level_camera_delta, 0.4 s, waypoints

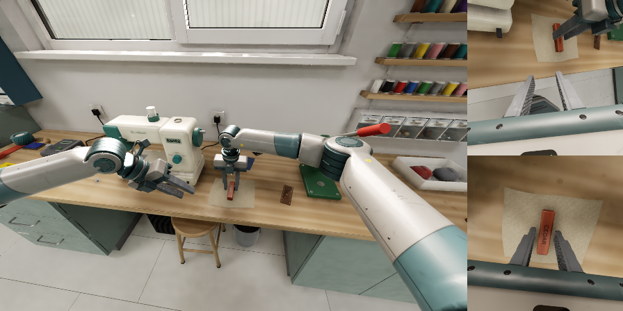R -10 555 495, 0 100 0, 99 0 -11, 38. L -170 452 378, 54 81 24, 84 -53 -9, 44. Base. Camera 588, 0 61 80, 100 0 0

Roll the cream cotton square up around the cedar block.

R450490500500501501504 L500499499500501500499 B500500500
